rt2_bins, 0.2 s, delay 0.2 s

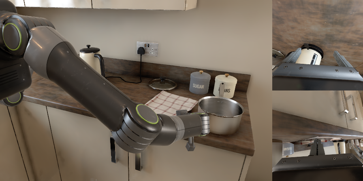R 444 -545 22, 69 55 -47, -62 79 0, 2. L 535 108 118, 43 -20 -88, 9 98 -18, 110. Camera -306 -691 500, 84 35 -41, 39 -92 0

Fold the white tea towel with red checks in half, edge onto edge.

0 128 128 128 128 128 128 173 128 128 128 128 128 128 0
